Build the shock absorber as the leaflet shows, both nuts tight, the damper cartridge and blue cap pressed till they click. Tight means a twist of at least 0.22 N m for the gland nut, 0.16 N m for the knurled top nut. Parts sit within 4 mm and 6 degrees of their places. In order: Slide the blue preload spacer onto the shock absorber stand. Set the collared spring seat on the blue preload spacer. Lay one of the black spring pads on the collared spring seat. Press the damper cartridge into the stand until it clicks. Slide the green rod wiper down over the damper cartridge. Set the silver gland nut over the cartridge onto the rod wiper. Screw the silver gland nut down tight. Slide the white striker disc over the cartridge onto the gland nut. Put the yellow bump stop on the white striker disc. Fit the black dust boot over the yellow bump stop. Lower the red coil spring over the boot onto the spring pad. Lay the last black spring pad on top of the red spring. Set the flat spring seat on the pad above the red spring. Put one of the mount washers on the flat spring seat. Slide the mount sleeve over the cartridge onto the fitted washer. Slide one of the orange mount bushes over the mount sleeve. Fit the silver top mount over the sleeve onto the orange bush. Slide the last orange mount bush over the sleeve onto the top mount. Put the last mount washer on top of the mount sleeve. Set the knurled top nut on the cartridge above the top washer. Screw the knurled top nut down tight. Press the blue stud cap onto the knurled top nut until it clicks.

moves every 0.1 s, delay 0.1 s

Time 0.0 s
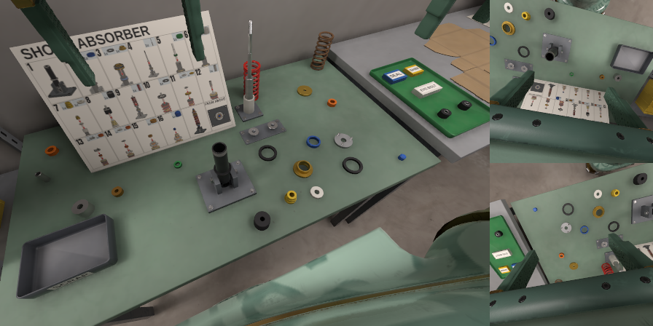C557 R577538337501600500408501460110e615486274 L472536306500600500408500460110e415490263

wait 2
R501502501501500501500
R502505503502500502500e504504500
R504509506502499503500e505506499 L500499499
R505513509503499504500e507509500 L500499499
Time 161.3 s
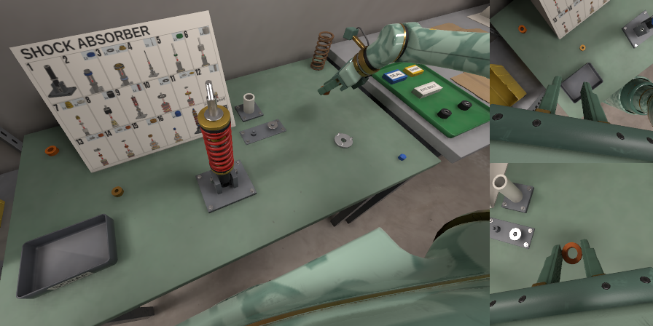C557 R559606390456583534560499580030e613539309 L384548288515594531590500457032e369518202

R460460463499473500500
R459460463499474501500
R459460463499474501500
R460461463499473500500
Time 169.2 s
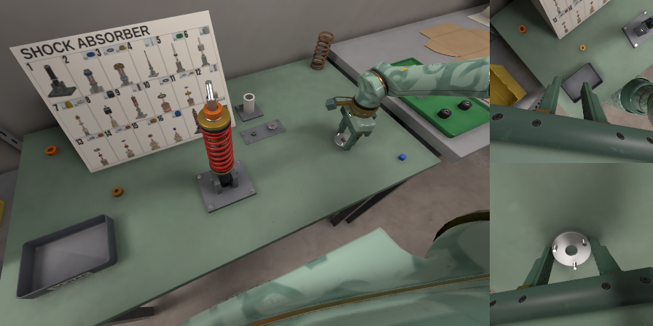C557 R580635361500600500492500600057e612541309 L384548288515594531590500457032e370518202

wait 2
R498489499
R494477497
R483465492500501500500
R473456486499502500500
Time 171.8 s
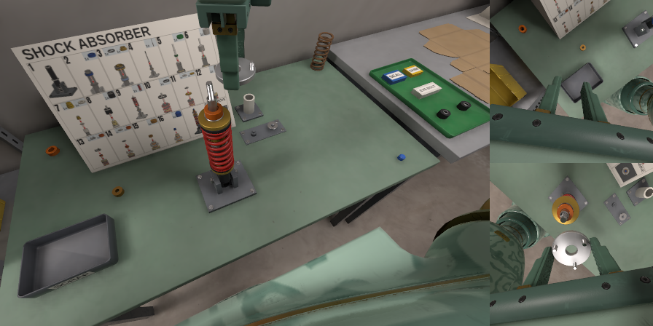C557 R495545320501600500509500600057e566500324 L384548288514594531590500457032e370519202

R500500500
hold
R499500500
R491500501
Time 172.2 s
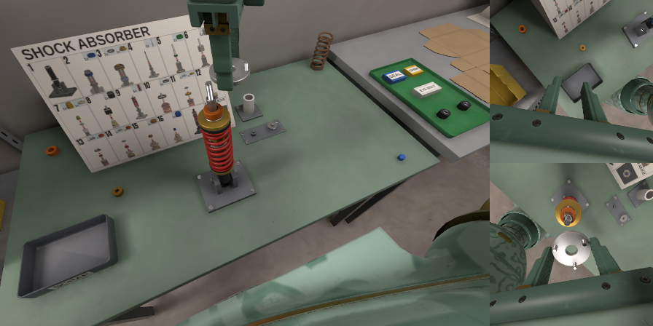C557 R494545319500600500509500600057e565501324 L384548288515594531590500457032e369519202

R482501502
R480505502
R484509502
R492510501501499501500
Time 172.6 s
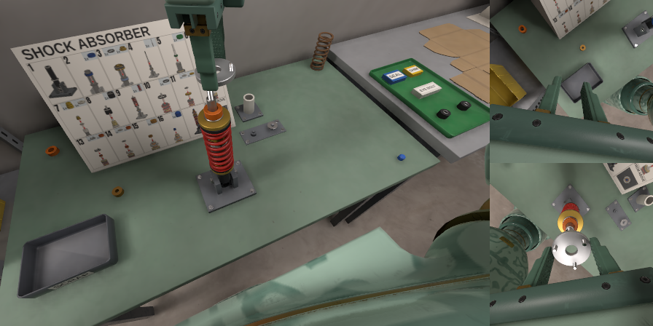C557 R488546320501600500509500600057e559501325 L384548288515594531590500457032e370519202

R498510500
R501515499
R501520499
R500519500
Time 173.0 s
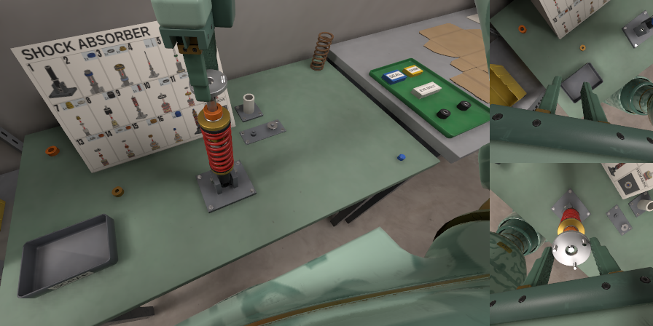C557 R485552320500600500508500600057e557504326 L384548288515594531590500457032e369519202

R501515499
R501514499
R501514500
R500508500
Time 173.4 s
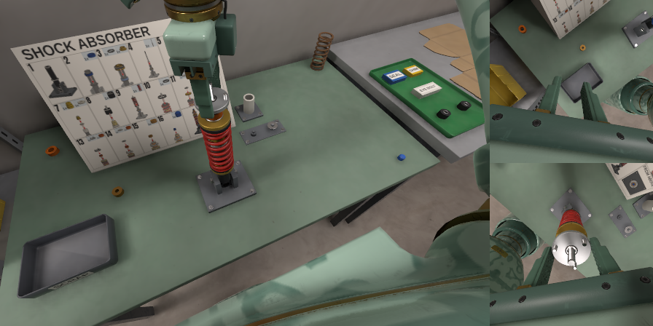C557 R485560320500600500508500600057e557508328 L384548288515594531590500457032e369519202

hold
R500499499
hold
R501500500500500500517
hold
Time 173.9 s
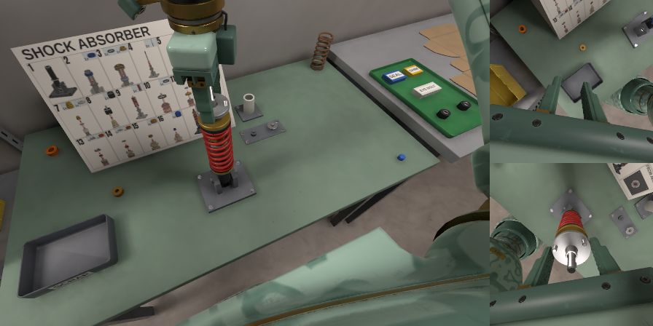C557 R485562320500600500508500600057e557509328 L384548288515594531590500457032e370519202

hold
hold
hold
hold
R501498500 L501498501
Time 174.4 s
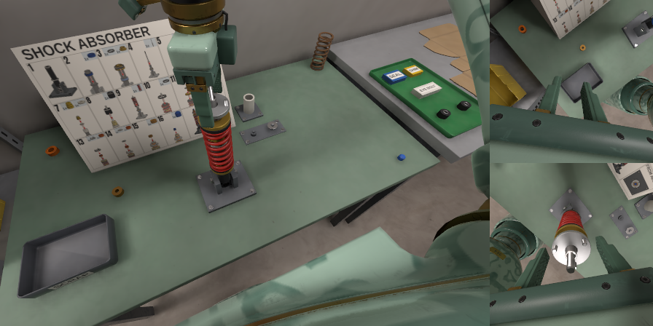C557 R485562320500600500508500600074e557509328 L384548288515594531590500457032e370519202

R504489502 L503492506501497499500
R509479506 L505487513502494499500
R520471515 L507493530504490499500
R531467523 L508503546505486499500
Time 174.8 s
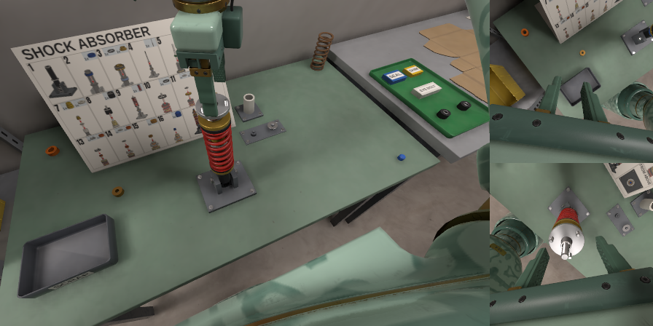C557 R488556323500600501508500600074e560507328 L386545293513593534593500463032e370517205

R539469530499500501500 L505515553505484498500
R543475533500500503500 L499523553506483498500
R545481534500500506500 L491529551506483499500
R546487535501500508500 L486533547507483500524
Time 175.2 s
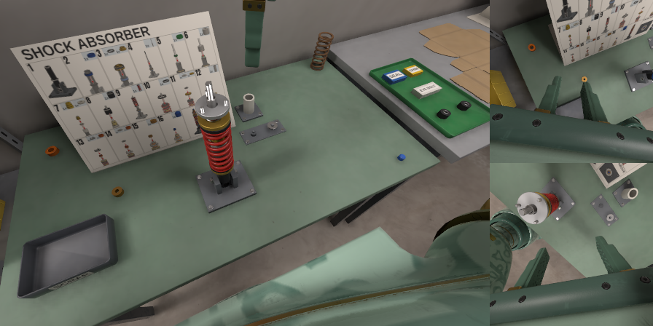C557 R506544336496600500508500600074e575502323 L386553315506590543599500486032e371516219

R546495537501500509500 L481536542507483500500
R545501537501500509500 L476538538507483500500e504516523
R545506536501500509500 L472540534507483501500e505516522
R544510536501500509500 L469541530507483502500
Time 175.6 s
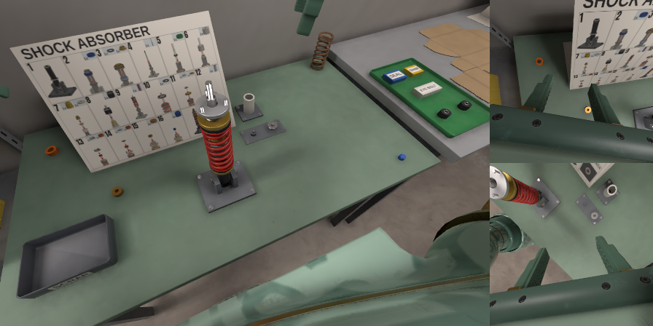C557 R526542352482598501508501600074e594508318 L377569333495586550599499511056e373522232

R543514534501500509500 L468542525507483502500
R540516532501501508500 L467545520506483502500
R531511525501501507500 L466548517506483502500
R521504516501500505500 L467548514506483503500
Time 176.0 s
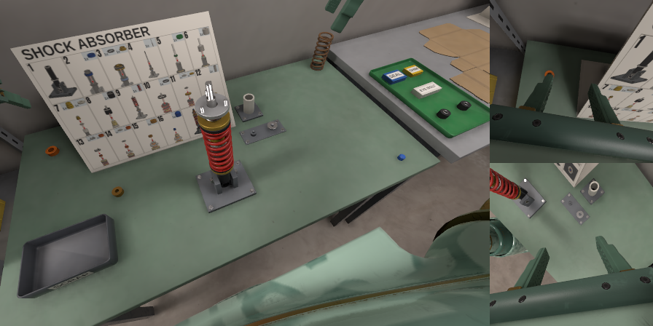C557 R544548367469595502509501600074e605516313 L363589344480582554593500536056e376532241

R510499507 L470549509506483503500
L473552506506483504500
L478552504505484504500
R500500500 L483550502504485504500
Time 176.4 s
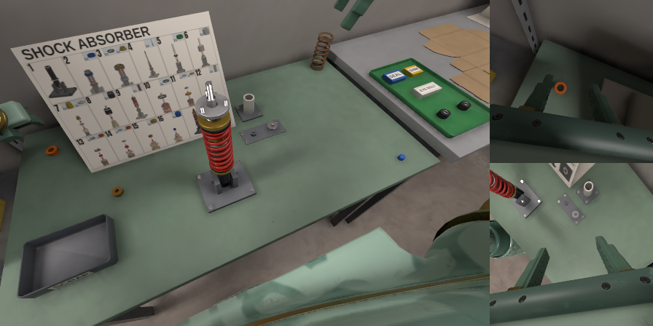C557 R548548370466594503508500600074e607518312 L351611348463576553582500558056e381545249

R500500500 L489539500503488504500
L495528499503491503500
L498514499
hold
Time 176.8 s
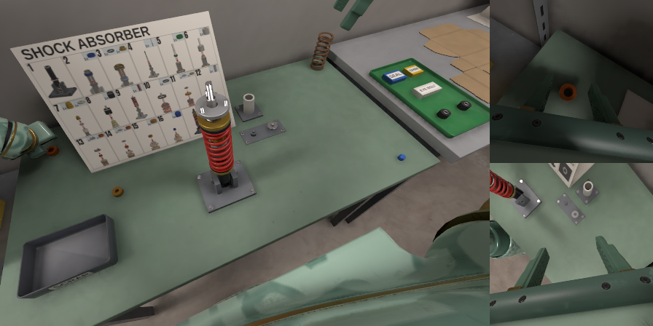C557 R548549370466594503508500600074e607518312 L347627348452572550572500570056e390557256

hold
hold
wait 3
L499498500
hold
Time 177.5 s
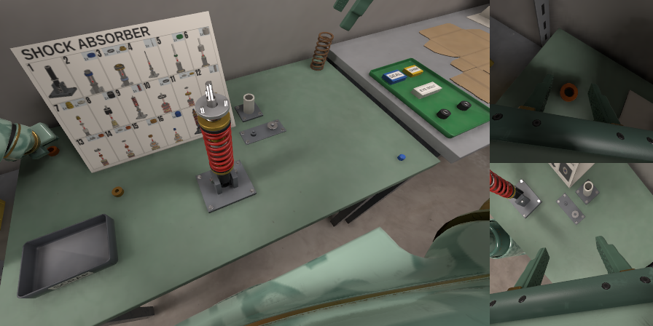C557 R548549370466594503508500600074e607518312 L347627348451572550572500570056e390558256

L500499499
hold
L500501499500500500497
L501507501
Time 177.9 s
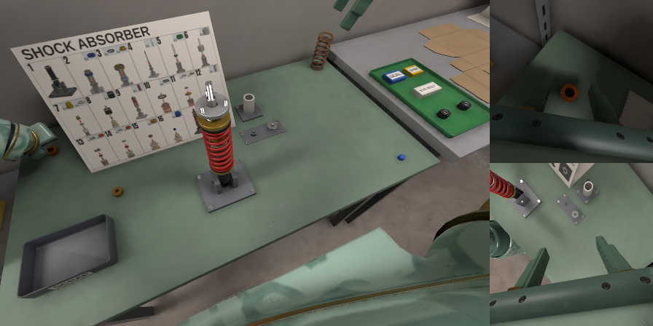C557 R548549370466594503508500600074e607518312 L347627348451572550572500570055e390558256

L502513501500500500497
L502515501
L501514500500500500497
L500508499
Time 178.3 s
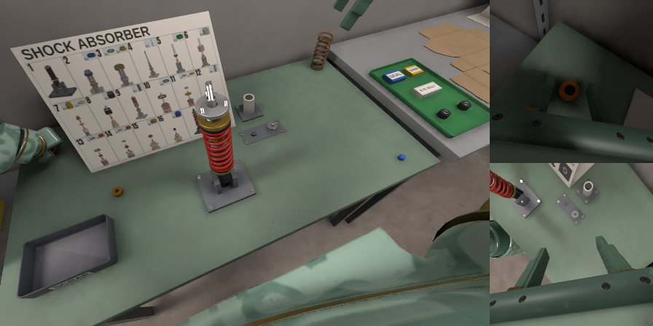C557 R548549370466594503508500600074e607518312 L348633349452572550572500570046e395562259

L500502499500500500497
hold
L500500500500500500497
hold
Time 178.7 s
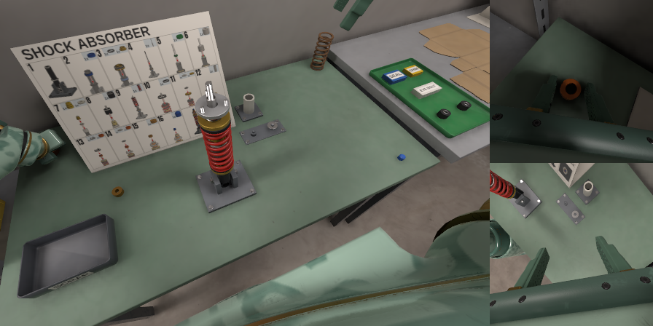C557 R548549370466594503508500600074e607518313 L347634349452572550572500570040e395563259

L500499499500499500497
hold
L500499500500500500497
hold
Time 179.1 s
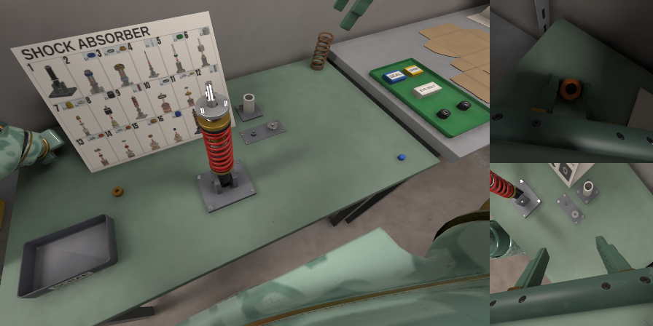C557 R548549370466594503508500600074e607518313 L347634348451572549571500570034e395563259

L500499500501500500497
L500499499
L500500499500500500497
hold
